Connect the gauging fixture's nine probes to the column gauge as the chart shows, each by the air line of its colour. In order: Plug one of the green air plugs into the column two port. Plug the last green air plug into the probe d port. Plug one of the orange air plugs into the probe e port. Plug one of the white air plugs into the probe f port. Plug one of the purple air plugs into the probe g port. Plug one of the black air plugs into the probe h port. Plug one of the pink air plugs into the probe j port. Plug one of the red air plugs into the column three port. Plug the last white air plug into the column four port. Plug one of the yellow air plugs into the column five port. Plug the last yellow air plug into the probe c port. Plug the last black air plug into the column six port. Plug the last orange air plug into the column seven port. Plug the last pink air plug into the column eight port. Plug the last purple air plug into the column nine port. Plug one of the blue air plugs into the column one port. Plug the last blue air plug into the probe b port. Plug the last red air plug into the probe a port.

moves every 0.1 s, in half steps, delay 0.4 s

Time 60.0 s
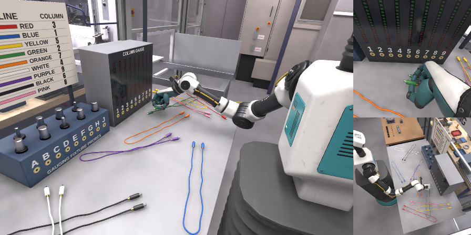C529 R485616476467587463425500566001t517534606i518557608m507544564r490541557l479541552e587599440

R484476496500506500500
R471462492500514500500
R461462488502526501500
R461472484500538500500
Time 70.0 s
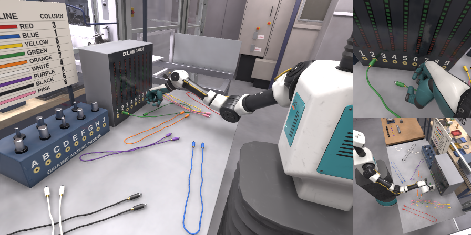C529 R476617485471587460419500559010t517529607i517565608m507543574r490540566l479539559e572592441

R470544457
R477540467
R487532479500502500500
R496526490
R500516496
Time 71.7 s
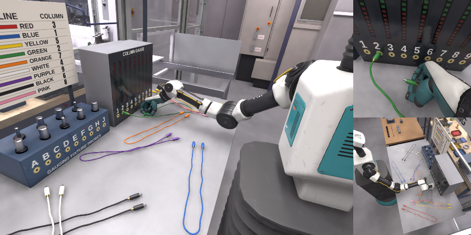C529 R470629478470587460420500559004t519533606i519560607m507543574r490540566l479539559e567596434

R503494497t501512495i502489495m500500497
R503490497t501509496i502491496m500500497r500500497l501501497
R503482499t500505498i501495498m500500497r500500497l501501498
R501468498t500504498i501496498m500500497l501501498
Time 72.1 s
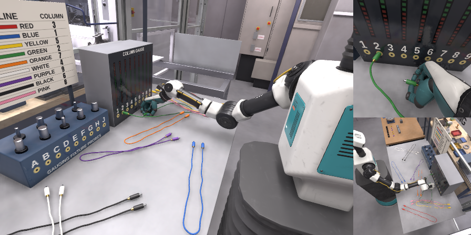C529 R470629478471587460420500559003t518532606i518558607m507543574r490540566l479539559e567596434

R501452498m500500497r500500497l500500498
R502440496m500500497l500500498
R502440496m500500497r500501497l500500498
R502460496
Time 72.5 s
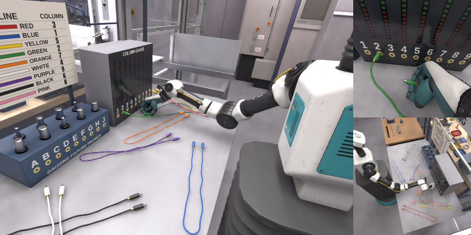C529 R470628478471587460420500559001t518534606i519557607m507543570r490540562l479540555e568596434

R501480498m500501497r500501498l500501498
hold
Rr500501498
hold
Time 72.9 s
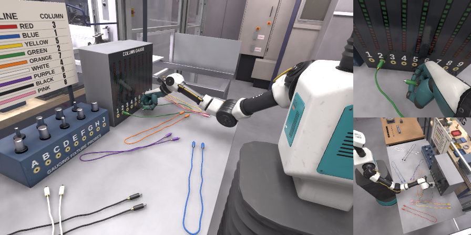C529 R470618478470587460420500560001t518534606i519557607m507543566r490540559l479540553e567594436

R511486494
R524470488501502498500
R542452483498510495500
R556444475494520489500
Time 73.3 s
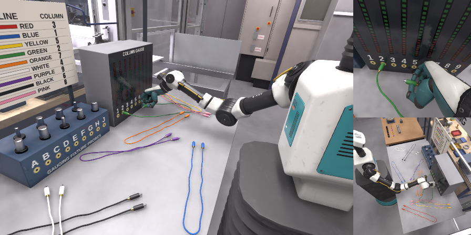C529 R470616478471587460420500559001t518534606i519557607m507544563r490542557l478541551e567594436

R565440473491528485500t501505498i501494497r499501499l500501500
R569440470489530485500t501506497i501493496m500501500
R563446472491524485500t501508497i501492496
R556452475493516491500t501509496i501491495
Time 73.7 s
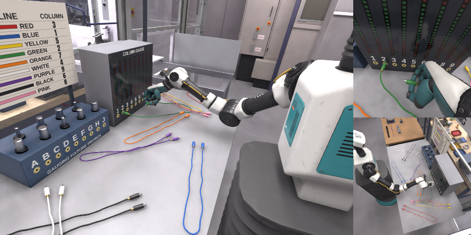C529 R475610476471587461422502563001t518534606i519557607m507544563r490542556l478541551e571595437

R537468483496508494500t501510495i502490495
R519482491t501511494i502490494
Rt501512494i502489494
Rt501508496i501492496m500500499
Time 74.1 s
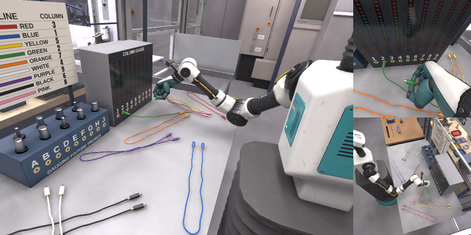C529 R488600471472588461436513575002t518534606i519557607m507545563r490543556l478542551e580596441

Rt501505498i501495498
hold
B500503507
B500510521
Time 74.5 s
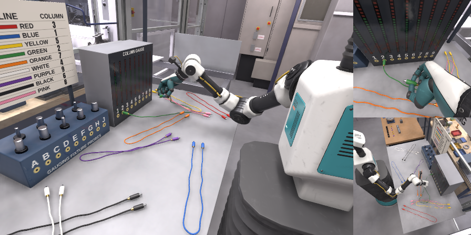C529 R491597469472587460438515577001t517535606i519556607m507545563r490543556l478542551e584595443

B500517536
B500523550
B500529561
B500532568
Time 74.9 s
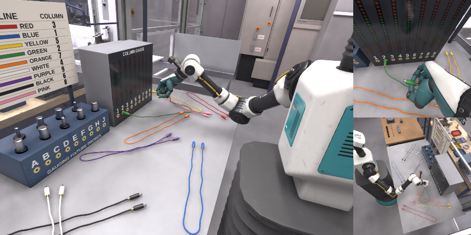C529 R489597468473587460436515576002t518534606i519557608m507545562r490543556l478542551e583595443

B499534572
B499534573
B499532568
B500528561
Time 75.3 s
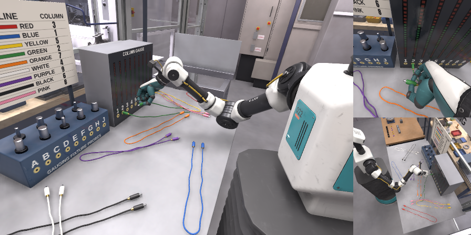C529 R468597439480587456425515565002t518534606i519557608m507545562r490543556l478542551e566595431

B500523551
B500517538
B500510521
hold
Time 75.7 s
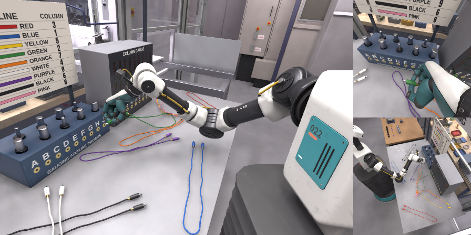C529 R447597397489588453414515548002t518534606i519557608m507545562r490543556l478542551e545595410

hold
hold
hold
hold
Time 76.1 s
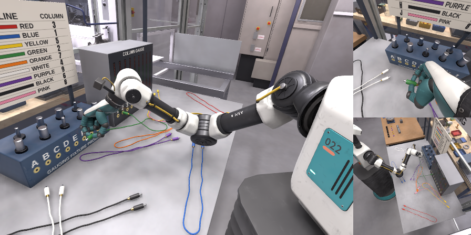C529 R440597376494588452409515540002t518534606i519557608m507545562r490543556l478542551e535594397

hold
hold
hold
R501496498499508502500
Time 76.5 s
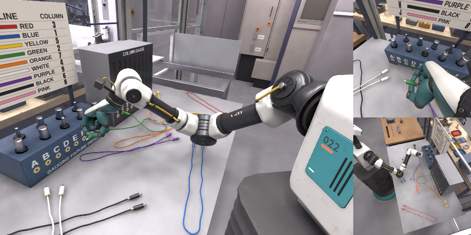C529 R440597377493587452410515540002t518534606i519557608m507545562r490543556l478542551e535595396

R502496496499518502500
R500498496499530502500
R500500496499538502500
R500504496497540503500
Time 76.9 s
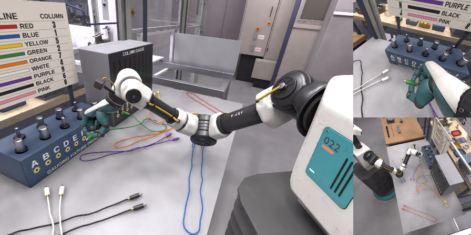C529 R440597377493587452410515540002t518534606i519557608m507545562r490543556l478542551e535595396

R500506496495540502500
R500508496493540501500t500505498
R498510495491540501500t500507497i501493496
R498510495491540501500t500505498i501494497
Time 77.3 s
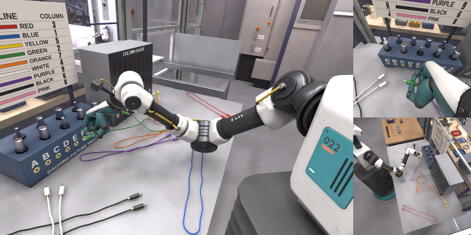C529 R439598377482587454420515558002t518534606i519557608m507545562r490543556l478542551e535598391

R497510497492542499500
R497512497494542498500
R496512494494542498500
R496514494494540498500
